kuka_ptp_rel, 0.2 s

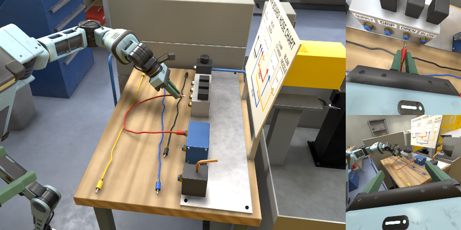R joints 72 28 -6 125 -84 69 -20, 471 -105 258, 22 97 -7, 97 -22 6, 110. L joints 89 85 -55 110 -121 62 48, 557 527 59, 61 19 -77, 30 -95 0, 13. Torso joints 294. Base. Camera 920 -319 700, -32 71 -63, 91 41 1

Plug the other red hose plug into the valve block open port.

R: PTP_REL {A1 0.01, A2 -0.02, A3 -0.03, A4 -0.09, A5 0.00, A6 0.01, A7 -0.06}
L: PTP_REL {A1 0.32, A2 -1.19, A3 0.20, A4 -1.22, A5 0.11, A6 0.79, A7 -0.93}
L: GRIP(0.0)
